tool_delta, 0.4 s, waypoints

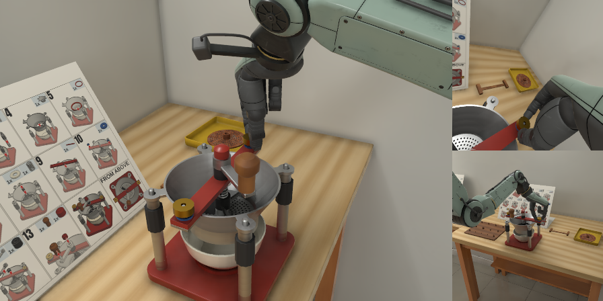R 38 295 567, 0 100 0, -8 0 100, 9, tips 17 37 149, 21 76 150, 8 54 76, -13 52 68. Base. Camera 482, -1 50 87, 100 2 0

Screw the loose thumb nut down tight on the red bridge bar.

R501500500500500523491t509516495i501488497m500500500r500500500 B500500500
